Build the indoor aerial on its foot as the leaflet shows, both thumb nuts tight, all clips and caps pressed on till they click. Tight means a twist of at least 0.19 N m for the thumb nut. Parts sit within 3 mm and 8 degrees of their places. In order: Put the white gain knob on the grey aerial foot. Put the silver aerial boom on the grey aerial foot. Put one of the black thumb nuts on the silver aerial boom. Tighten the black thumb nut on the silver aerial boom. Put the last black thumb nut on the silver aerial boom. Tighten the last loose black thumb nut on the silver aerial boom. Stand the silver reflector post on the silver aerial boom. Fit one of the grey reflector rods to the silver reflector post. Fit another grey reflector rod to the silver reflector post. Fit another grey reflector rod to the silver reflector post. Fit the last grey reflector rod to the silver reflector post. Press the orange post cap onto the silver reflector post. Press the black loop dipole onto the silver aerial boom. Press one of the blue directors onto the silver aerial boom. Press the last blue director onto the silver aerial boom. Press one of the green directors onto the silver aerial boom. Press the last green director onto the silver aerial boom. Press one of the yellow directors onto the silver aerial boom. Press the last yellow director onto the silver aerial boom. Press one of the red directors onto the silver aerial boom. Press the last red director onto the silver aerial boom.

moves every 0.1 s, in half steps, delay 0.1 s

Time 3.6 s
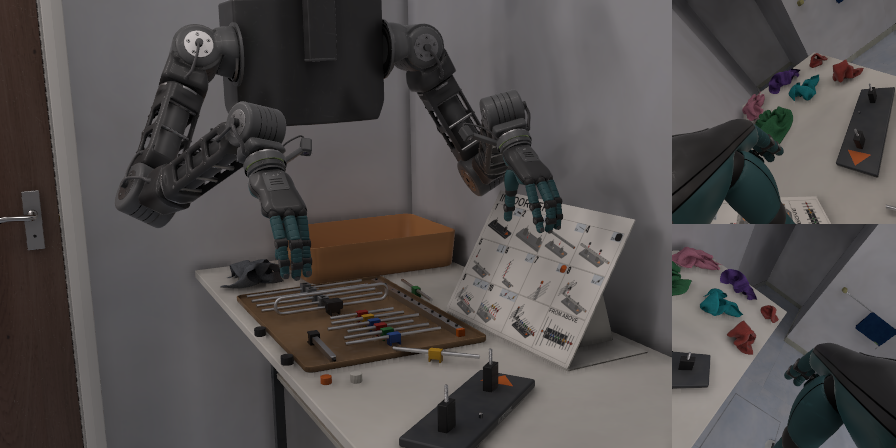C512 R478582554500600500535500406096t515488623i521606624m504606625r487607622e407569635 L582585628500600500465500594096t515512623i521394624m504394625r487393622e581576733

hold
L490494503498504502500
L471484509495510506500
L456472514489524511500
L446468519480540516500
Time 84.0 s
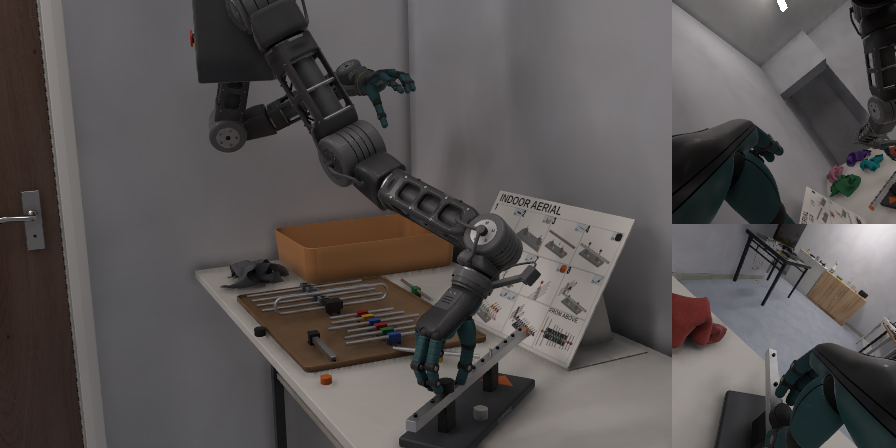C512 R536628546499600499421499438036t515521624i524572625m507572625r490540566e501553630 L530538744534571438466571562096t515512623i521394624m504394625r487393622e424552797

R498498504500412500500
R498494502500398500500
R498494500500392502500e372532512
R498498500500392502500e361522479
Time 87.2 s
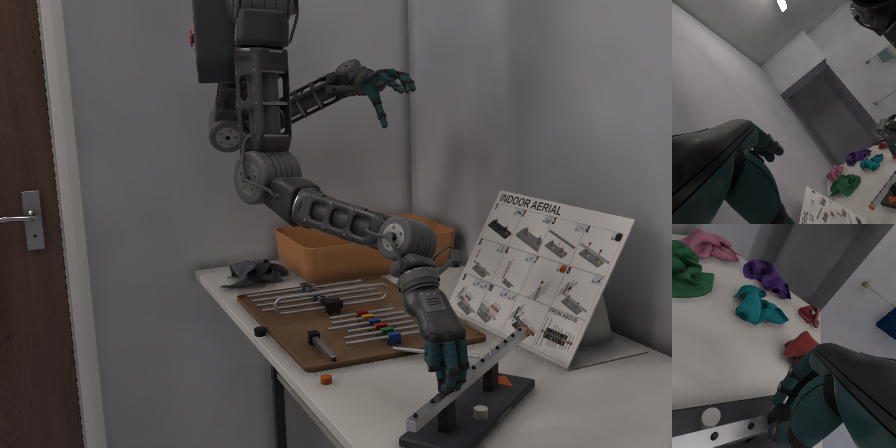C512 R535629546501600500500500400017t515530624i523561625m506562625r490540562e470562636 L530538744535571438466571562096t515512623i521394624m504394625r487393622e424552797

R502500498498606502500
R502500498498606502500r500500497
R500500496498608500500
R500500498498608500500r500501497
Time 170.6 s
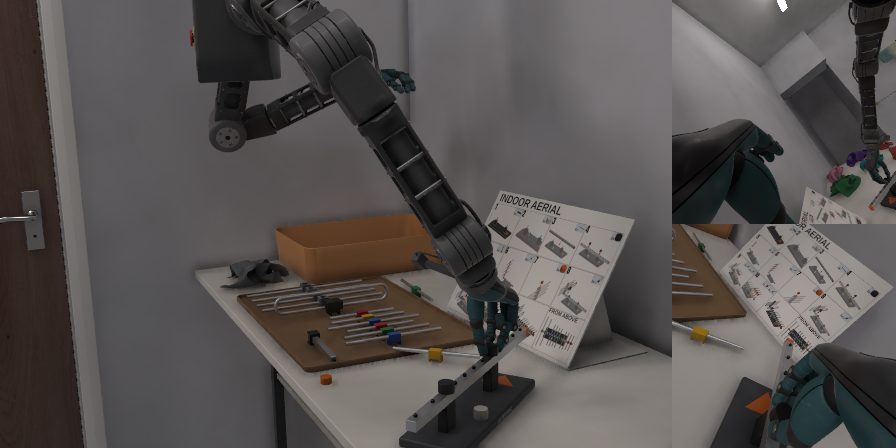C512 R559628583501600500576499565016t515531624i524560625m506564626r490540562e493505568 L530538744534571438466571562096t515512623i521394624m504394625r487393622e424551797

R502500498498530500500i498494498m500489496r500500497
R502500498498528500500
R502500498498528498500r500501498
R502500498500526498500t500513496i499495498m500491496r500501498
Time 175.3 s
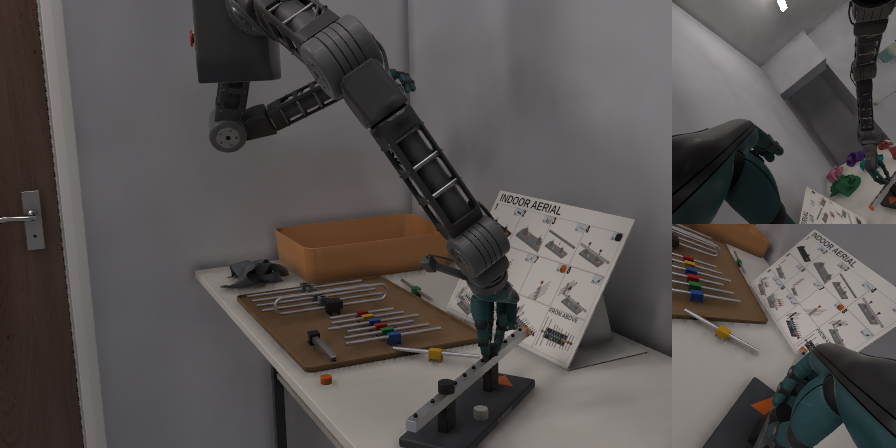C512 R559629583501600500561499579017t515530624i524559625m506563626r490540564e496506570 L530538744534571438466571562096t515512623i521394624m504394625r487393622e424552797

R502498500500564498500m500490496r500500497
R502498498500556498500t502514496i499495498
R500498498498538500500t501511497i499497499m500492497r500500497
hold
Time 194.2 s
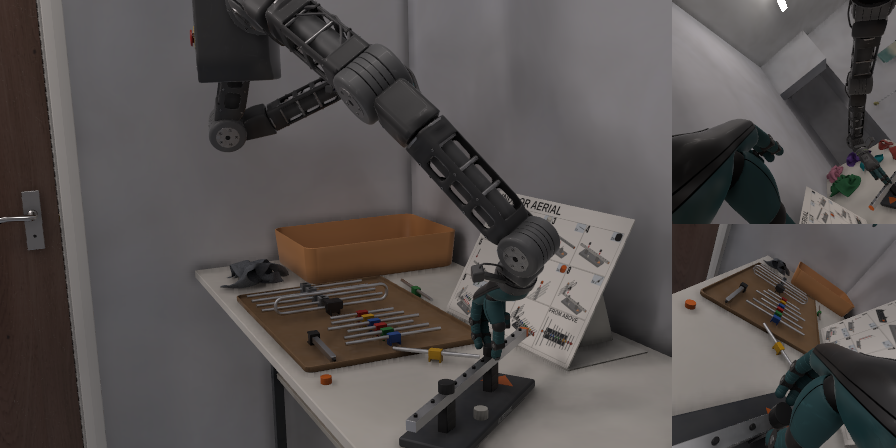C512 R559629582500600501478499598035t515522624i524572625m507572625r490540566e512520587 L530538744534571438466571562096t515512623i521394624m504394625r487393622e424551797

R500500500500506500500m500495500
R500500500500508500500t500505500i500496500m500495500
R500500502500510500500t500504500i500496500m500495500
R500500502500516500500t500504500i500496500m500495500
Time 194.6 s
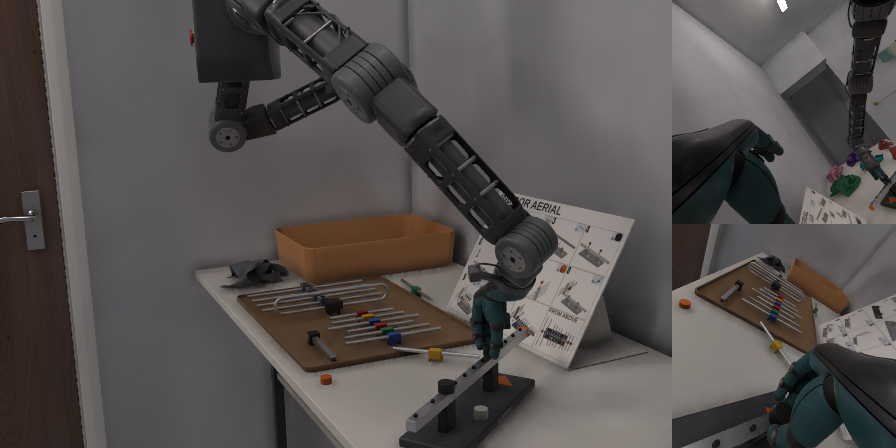C512 R559629583500600501484499599024t515527624i524567625m507566625r490540566e511519585 L530538744534571438466571562096t515512623i521394624m504394625r487393622e424551797

R500500500500524500500t500499500i500496500m500495500
R498500500498542500500i500496500m500498500
R498500500498560498500i500496500m499500500
R498500500498578498500i500496500m500501500
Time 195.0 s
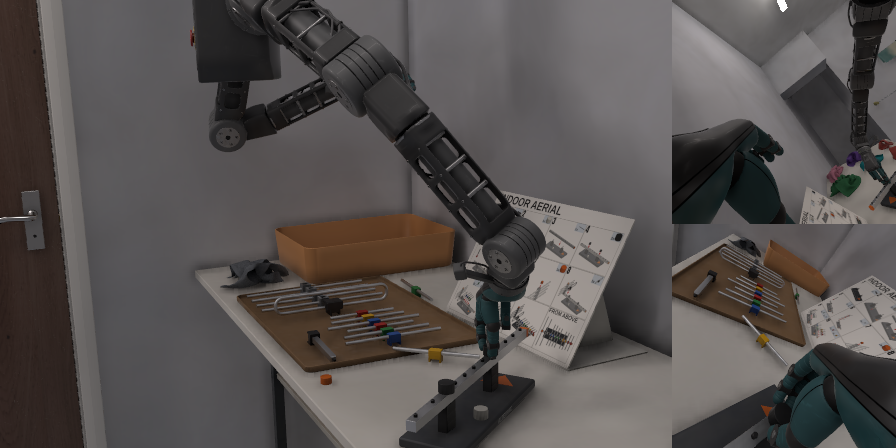C512 R559629583501600501520499598021t515526624i524561625m506564626r490540566e505514578 L530538744534571438466571562096t515512623i521394624m504394625r487393622e424551797

R498500500500590498500i500495500
R500500500500598498500t501505499i499499500m500497499
R500498498498594500500t501511498i499497499m500494498r500500497
R500498498498572500500t501516496i499495498m499491497
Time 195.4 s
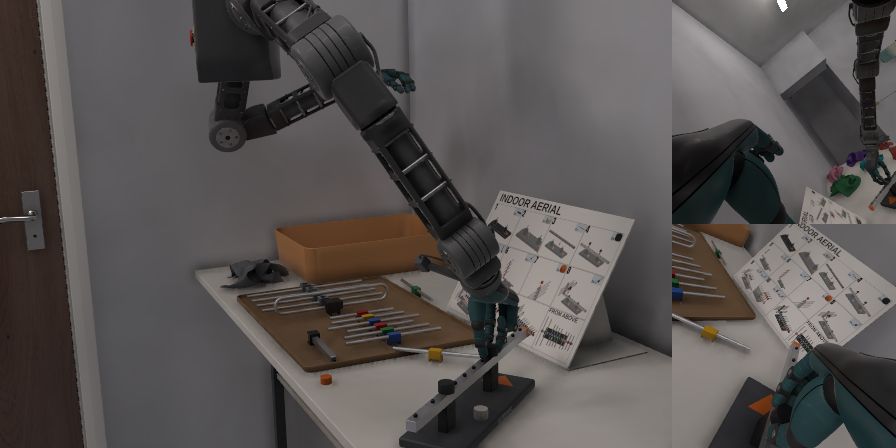C512 R559629583501600500572499570018t515529624i524559625m507564626r490540565e494507569 L530538744534571438466571562096t515512623i521394624m504394625r487393622e424551797

R500498498500546498500i499494497m499491496r500500497
R502498498500534498500t501514496i498493497m499489496r500500497
R502498498498532500500
R502498498498530500500r500500497
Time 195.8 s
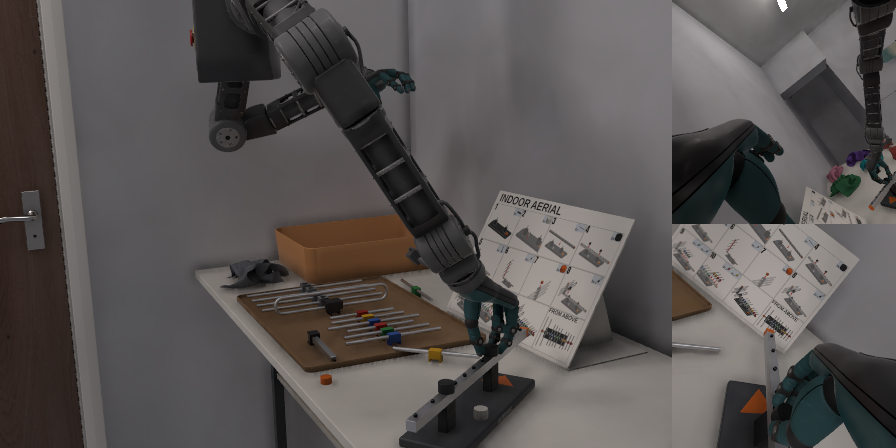C512 R559629583501600500589499545016t515530624i523559625m506563626r490540561e489506567 L530537745534571438466571562096t515512623i521394624m504394625r487393622e424551797

R502498496500530498500r500501497
R500498496500522500500
Rt500514496r500501497
hold
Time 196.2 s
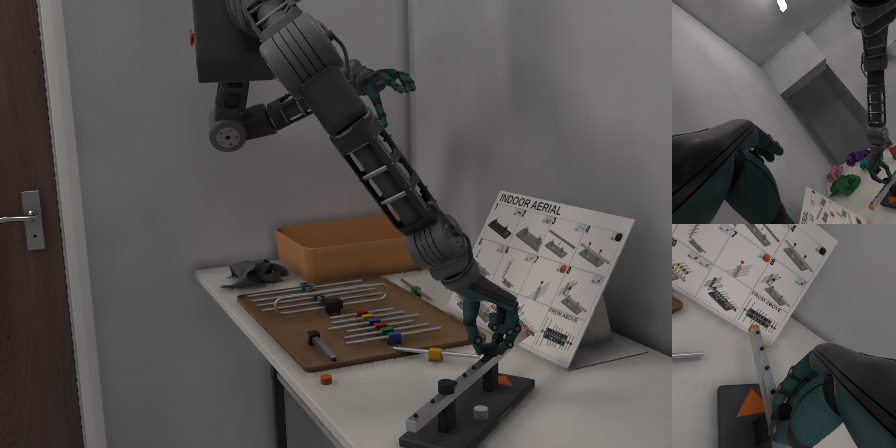C512 R559629583501600500595499531016t515530624i523559625m506563626r490541558e485508566 L530537745534571438466571562096t515512623i521394624m504394625r487393622e424551797

hold
R500496496500498498500t500509498i500496499m500493498r500501500
R500494496500492498500t500502500i500499500m500498500r500500501
R500494496500480500500t500499500i500501500m500501500
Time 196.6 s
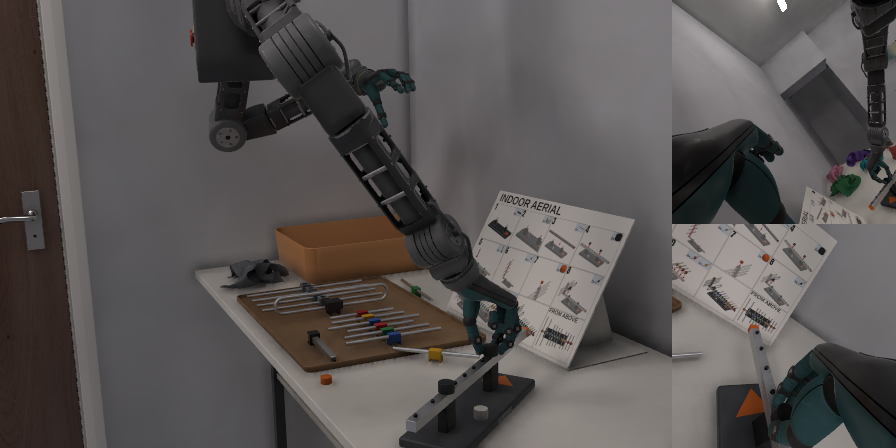C512 R559629583501600500594499535018t516530624i524560625m506564627r490542557e485507566 L530538744534571438466571562096t515512623i521394624m504394625r487393622e424551797

R500494496500468500500t500496499i499503499m500503499
R500494498500462500500t499493500i500508500m500507499r500500501
R498496498500454500500t499491500i500511500m500508499r500499504
R500498502502430502500t499495500i500510500m500505499r500499506
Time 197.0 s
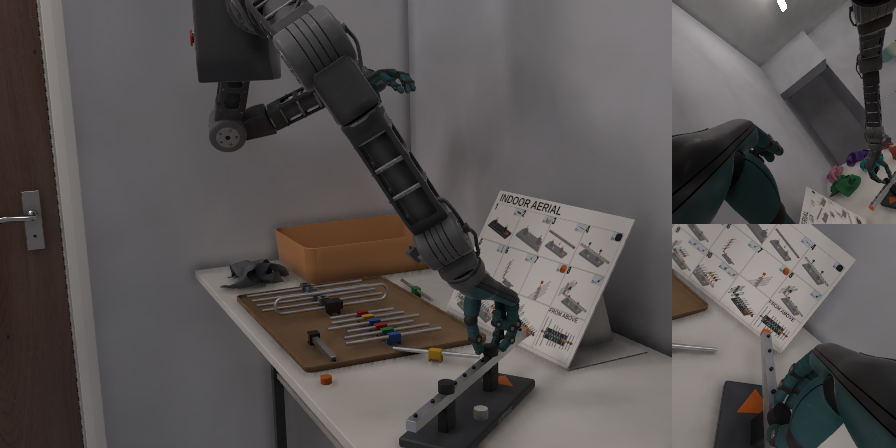C512 R559628582502600500579498562035t515521624i523570625m506572625r490541560e491505567 L530538744534571438466571562096t515512623i521394624m504394625r487393622e424551797

R498500500502406502500t500499500i500504500m500501500r500499506
R500500498500396502500
R498502498500392502500r500500502
R500506500502392502500
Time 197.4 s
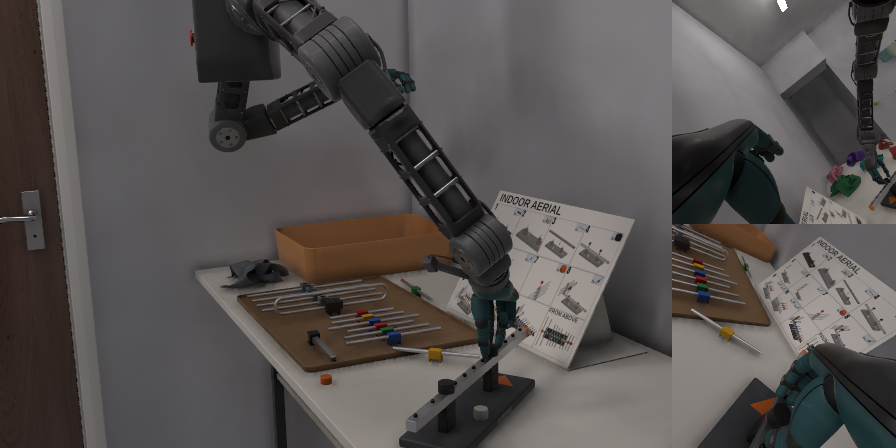C512 R559628582502600500525499597036t515522624i523572625m506572625r490540565e502512575 L530538744534571438466571562096t515512623i521394624m504394625r487393622e424551797

R502508502502402502500r500500501
R502506502502440502500
R500502502500478502500
hold
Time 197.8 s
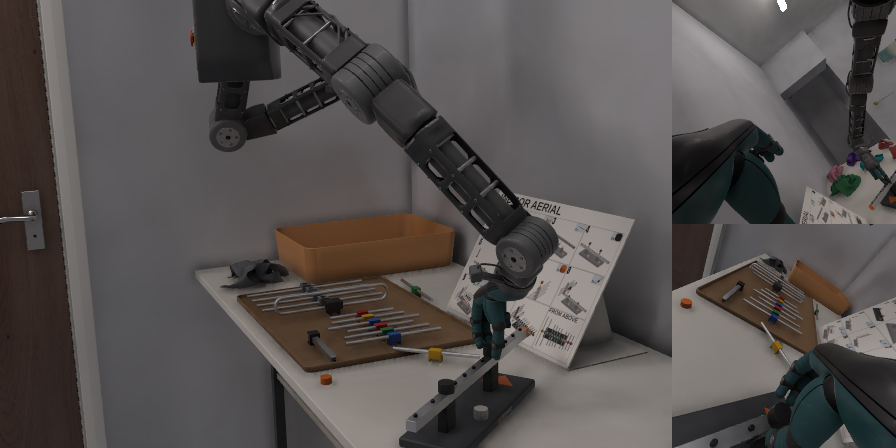C512 R559629582500600501479499598035t515522624i523572625m506572625r490540566e511520586 L530538744534571438466571562096t515512623i521394624m504394625r487393622e424551797

R502500500
hold
hold
R500500500500502500500t500505500i500496500m500495500
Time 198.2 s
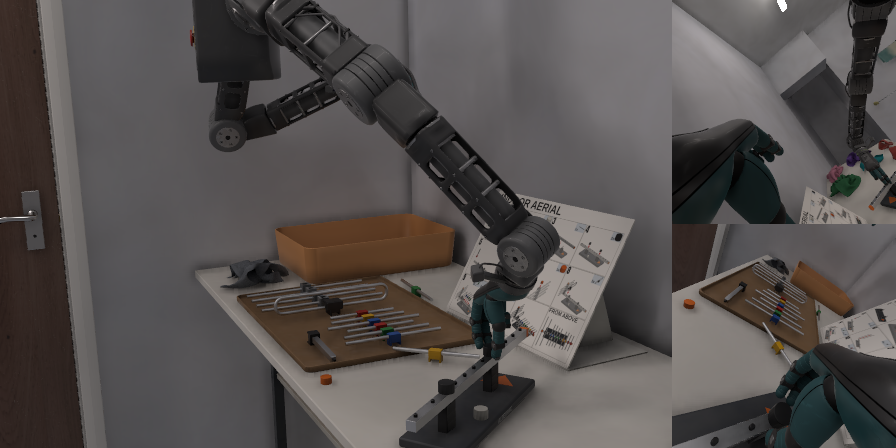C512 R559629582500600501479499598035t515522624i523572625m506571626r490540566e511520586 L530538744534571438466571562096t515512623i521394624m504394625r487393622e424551797

R500500500500506500500
R500500500500508500500t500504500i500496500m500495500
R500500500500510500500t500504500i500496500m500495500
R500500500500516500500t500504500i500496500m500495500
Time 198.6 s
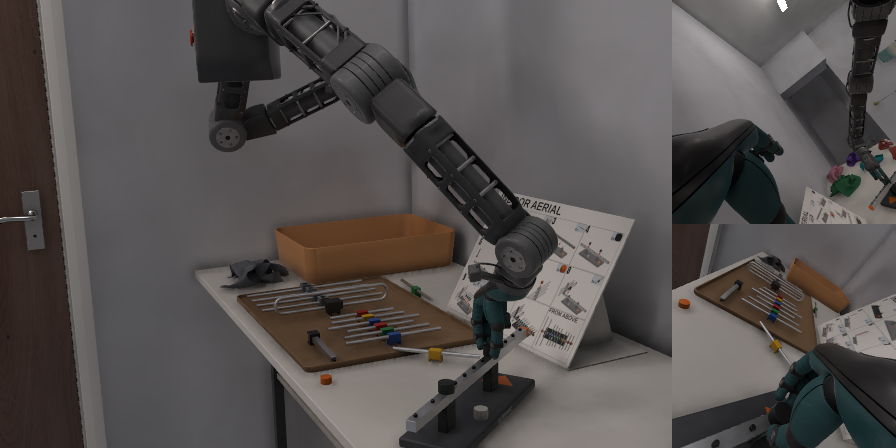C512 R559629583500600501486499599023t515528624i523566625m506564626r490540566e510519585 L530538744534571438466571562096t515512623i521394624m504394625r487393622e424551797

R498500500500524500500t500504500i500496500m500494500
R498500500498544500500t500499500i500496500m500497500
R498502502498566500500i500496500m500500499
R496500500498588498500i500496500
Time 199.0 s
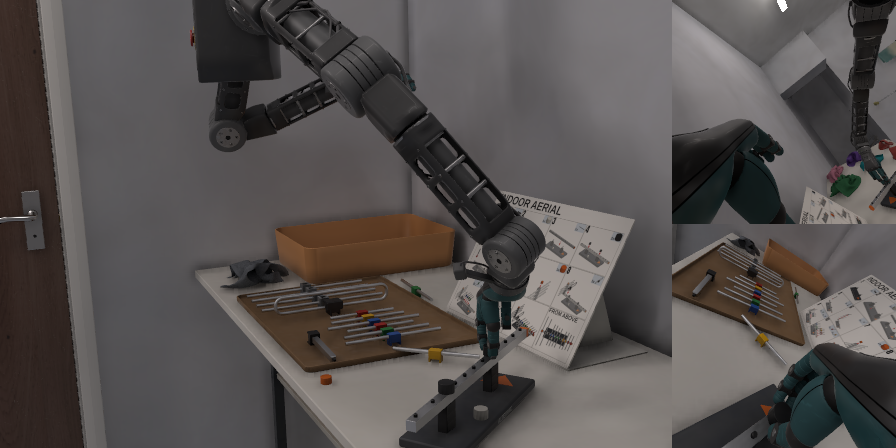C512 R559629583500600500515499599021t515527625i524562625m506563626r490540566e504515578 L530537744534571438466571562096t515512623i521394624m504394625r487393622e424551797

R498500500500602498500t501505499i500501500m500497499
R500500500500610498500t501511498i500498499m500493498r500500499
R502498500498606498500t501516496i499495498m500490497r500500497
R500498500498576500500t502517495i499494498m500490496
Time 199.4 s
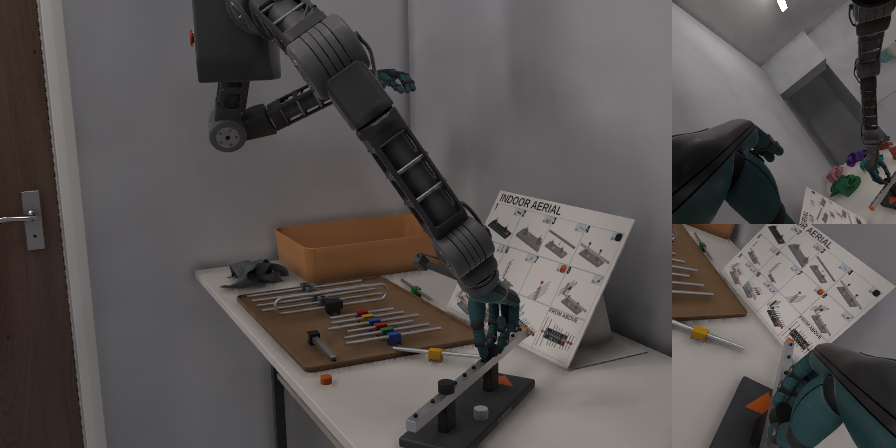C512 R559629583501600500579499562018t515529624i524561625m506563626r490540564e492507568 L530538744534571438466571562096t515512623i521394624m504394625r487393622e424551797

R500498500500546500500i499494498r500500497
R500498500500530498500m499489495r500500497
R500500500500526498500t501510497i499497499m499491496
R502500502500526500500t501512497i499496499m499490496r500501497
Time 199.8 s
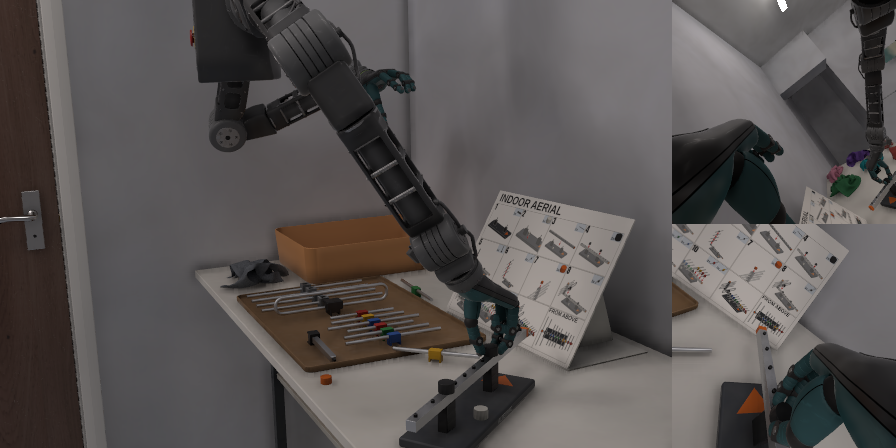C512 R559629583502600500593499538017t515530624i524560625m506563626r490540561e486507567 L530537744534571438466571562096t515512623i521394624m504394625r487393622e424551797

R502500504500526500500t501513496
R502500504500526500500t501511497i500497499m500491497r500501497
R502500504500526500500t502513497i499496499e445536505
R502500504500532500500t502515496m500489496r500501498e433550512
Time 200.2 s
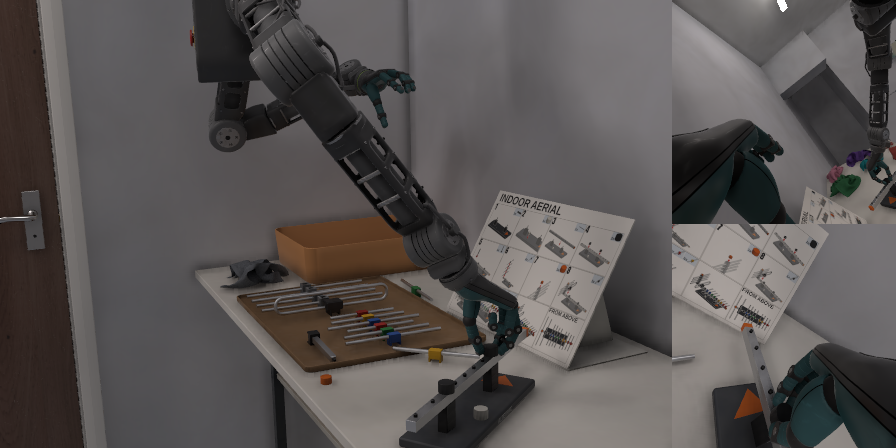C512 R559629583501600500598499519017t514529624i523560625m506562626r490542557e478512567 L530537744534571438466571562096t515512623i521394624m504394625r487393622e424551797

R502500504500538500500t503517496
R502500502498542498500t503516495r500501499
R502500504498544498500e436564536
R502500504498546498500
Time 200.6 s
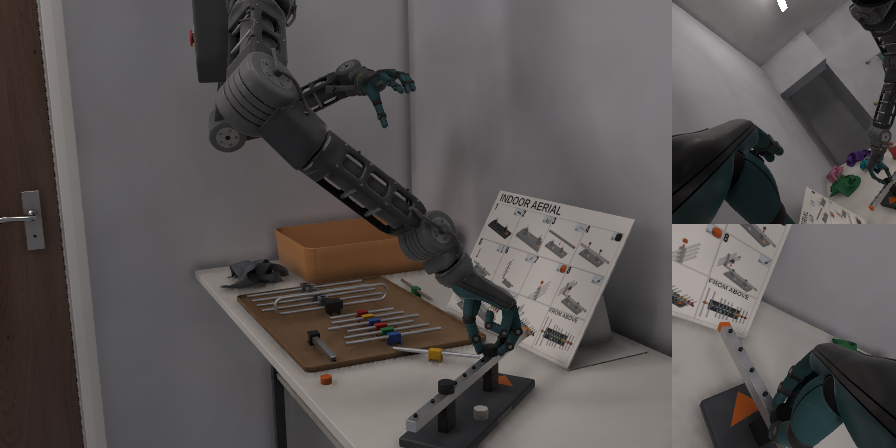C512 R559629582501600499599499486017t514530624i523560625m506563626r490543556e464524572 L530538744534571438466571562096t515512623i521394624m504394625r487393622e424551797

R504500504498566500500
R504500504500592500500e454606602
R504498504498608498500
R504498502498610498500e515594620
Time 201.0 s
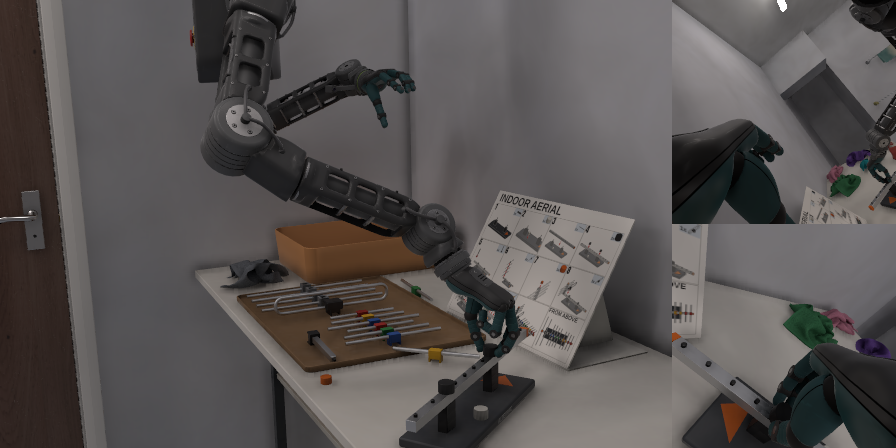C512 R559629582500600499576500436017t515530624i523561625m506563626r490543556e455544591 L530537744535571438466571562096t515512623i521394624m504394625r487393622e424551797

R504498504498610498500
R506498503498610500500t501514496i499494498m500488494e571558603
R506498503498612500500
R504498502498612500500
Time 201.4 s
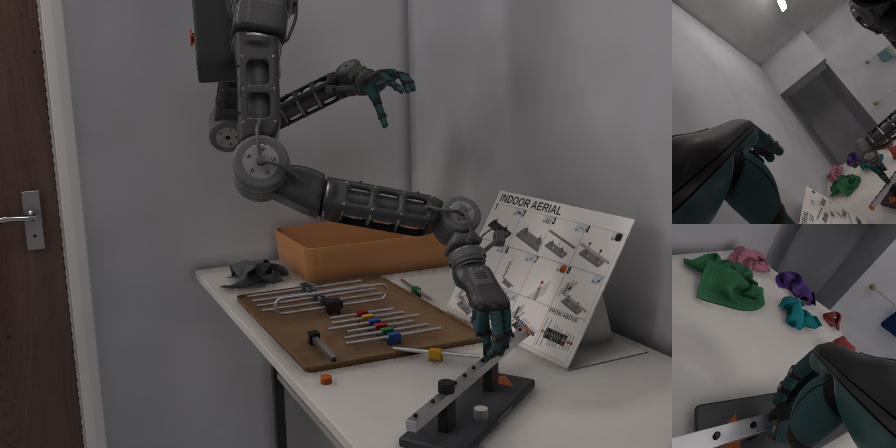C512 R558629582500600500497500400017t516530624i523561625m507562626r490543556e467556612 L530537744535571438466571562096t515512623i521394624m504394625r487393622e424551797

R504498502496610500500
R504498502498610502500e618492551
R504498502498610500500
R502498502498610500500
